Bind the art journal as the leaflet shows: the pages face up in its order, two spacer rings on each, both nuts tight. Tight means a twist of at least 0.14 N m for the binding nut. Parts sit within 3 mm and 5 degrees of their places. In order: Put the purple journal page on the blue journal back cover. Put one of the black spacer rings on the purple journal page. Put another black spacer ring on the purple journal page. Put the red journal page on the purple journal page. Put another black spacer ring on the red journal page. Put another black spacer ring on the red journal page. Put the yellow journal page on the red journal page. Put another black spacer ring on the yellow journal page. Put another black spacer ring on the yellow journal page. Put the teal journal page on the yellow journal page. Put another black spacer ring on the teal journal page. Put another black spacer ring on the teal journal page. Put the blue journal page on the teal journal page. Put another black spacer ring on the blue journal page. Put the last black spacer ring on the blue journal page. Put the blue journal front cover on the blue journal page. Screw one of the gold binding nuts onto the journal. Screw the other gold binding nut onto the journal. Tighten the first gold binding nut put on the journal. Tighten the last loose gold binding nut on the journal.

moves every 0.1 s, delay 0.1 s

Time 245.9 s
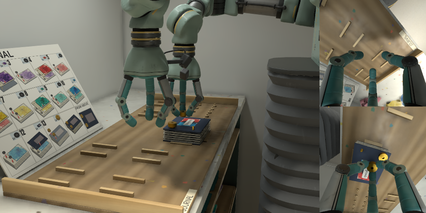C514 R517560478500600500411499545020t500481647i515508647m485508647e542481541 L490549422501600501581500441048t500532647i528484646m472484647e518467361

R518505482499486499500e495507488
R509504491e497509495
hold
hold
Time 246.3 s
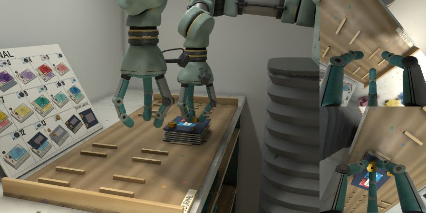C514 R521562473501600500406501533020t500481647i515508647m485508647e541483538 L490548420501600500581499441048t500532647i528484646m472484647e519467360

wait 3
L501498500
R500499502
hold
hold
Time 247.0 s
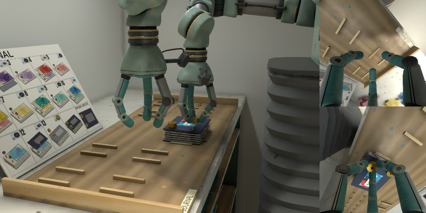C514 R521562473501600500406501533020t500481647i515508647m485508647e541483538 L490548420501600500581499441048t500532647i528484646m472484647e519467360

hold
R500502502
R499505503
R499506503
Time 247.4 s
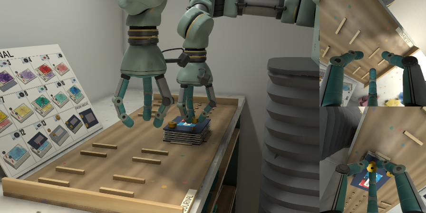C514 R520563474501600500406501533020t500481647i515508647m485508647e541484538 L490548420501600500581499441048t500532647i528484646m472484647e519467360

R500504502
R501502501
R501501501
R501500500
